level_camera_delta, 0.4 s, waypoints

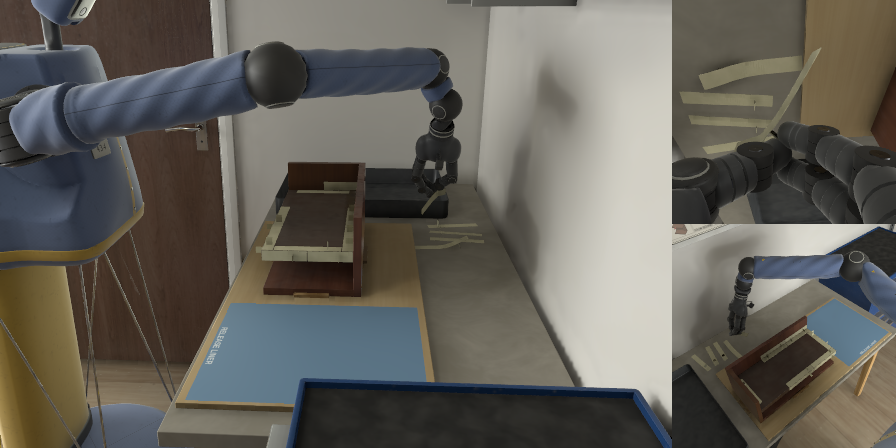R 250 473 1576, -2 89 45, -99 -8 13, 0, tips 0 -6 175, 15 4 176, -15 5 177. Base. Camera 649, 0 34 94, 100 0 0

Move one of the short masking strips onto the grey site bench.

R559579490506548530500t500504498i500497498m500497499 B500500500
